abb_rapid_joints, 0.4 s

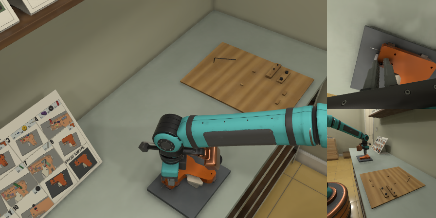R joints -41 0 111 1 68 169, 492 385 51, -1 2 -100, 79 -61 -2, 11. Camera -66 717 1060, 60 -34 -73, -53 -85 -4
MoveAbsJ [-41.3,0.2,111.1,1.1,68.3,168.7], vmax, fine, tool0;
g_MoveTo 10.9;

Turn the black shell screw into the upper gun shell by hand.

MoveAbsJ [-41.4,0.2,111.0,1.0,68.3,119.8], vmax, fine, tool0;
